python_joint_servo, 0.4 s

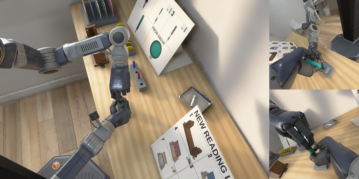R joints -32 16 -27 58 31 2 55, 403 272 848, -7 94 -34, 100 7 0, 1, tips 17 36 124, 16 58 125, 6 45 62, -10 43 56, -22 42 51. L joints 61 37 -56 83 69 -108 -92, 405 269 903, 1 1 -100, 17 99 1, 10, tips 15 -35 124, 23 -59 124, 5 -59 125, -10 -43 56, -22 -41 51. Torso joints 650. Base. Camera 484 -205 1666, -1 54 -84, 100 -7 -6
right.servo_j([-0.559, 0.288, -0.479, 1.009, 0.544, 0.029, 0.952])
right.gripper.move(0.001)
right.move_thumb(0.017, 0.036, 0.124)
right.move_index(0.016, 0.058, 0.125)
right.move_middle(0.006, 0.045, 0.062)
right.move_ring(-0.010, 0.043, 0.056)
right.move_little(-0.022, 0.042, 0.051)
left.servo_j([1.069, 0.649, -0.981, 1.453, 1.202, -1.892, -1.607])
left.gripper.move(0.010)
left.move_thumb(0.015, -0.035, 0.124)
left.move_index(0.023, -0.059, 0.124)
left.move_middle(0.005, -0.059, 0.125)
left.move_ring(-0.010, -0.043, 0.056)
left.move_little(-0.022, -0.041, 0.051)
torso.move(0.650)
base.move(0.000, 0.000, 0.000)

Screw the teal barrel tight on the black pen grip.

right.servo_j([-0.540, 0.280, -0.495, 1.019, 0.543, 0.027, 0.954])
right.gripper.move(0.000)
right.move_thumb(0.019, 0.065, 0.110)
right.move_index(0.022, 0.028, 0.109)
right.move_ring(-0.010, 0.043, 0.055)
left.servo_j([1.089, 0.773, -1.152, 1.399, 1.351, -1.842, -1.673])
left.gripper.move(0.016)
left.move_thumb(0.014, -0.031, 0.124)
left.move_index(0.023, -0.063, 0.124)
left.move_middle(0.005, -0.064, 0.125)
left.move_ring(-0.010, -0.044, 0.056)
left.move_little(-0.021, -0.041, 0.051)
